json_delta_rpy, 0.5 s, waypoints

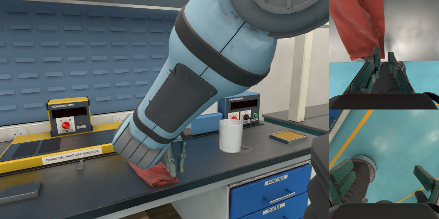R 521 -388 180, 0 0 -100, 0 -100 0, 120. L 373 428 37, 0 0 -100, 69 -72 0, 17. Camera -171 233 339, 90 37 -21, 37 -93 -4

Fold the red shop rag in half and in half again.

{"right": {"position": {"x": -0.2, "y": 0.5, "z": 0.4}}, "left": {"position": {"x": 37.1, "y": 69.6, "z": 58.0}, "rotation": {"roll": 3.3, "pitch": -4.0, "yaw": 9.7}, "grip": 0.22}}
